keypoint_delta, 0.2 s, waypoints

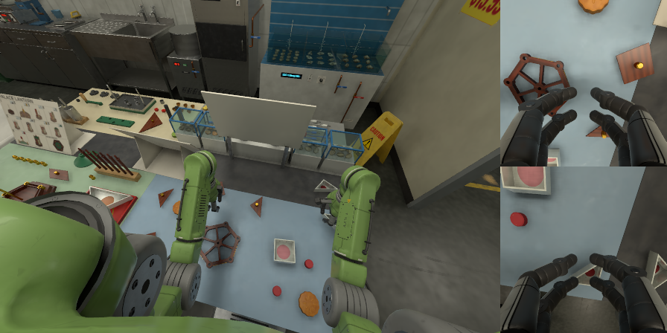R 311 676 272, 0 100 0, 1 0 100, 16, tips 18 -16 146, 18 16 147, -18 16 147, -18 -16 147. L -148 667 323, 0 100 0, 12 0 99, 18, tips 18 16 147, 18 -17 146, -18 -17 147, -18 17 147. Base. Camera 1657, 0 79 61, 100 0 0

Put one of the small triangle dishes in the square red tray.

R510509528502499497502499506t500500499i500500500m500500500r500500500 L546511482501499505499499496t500500499i500499500m500500500r500500500 B499501500
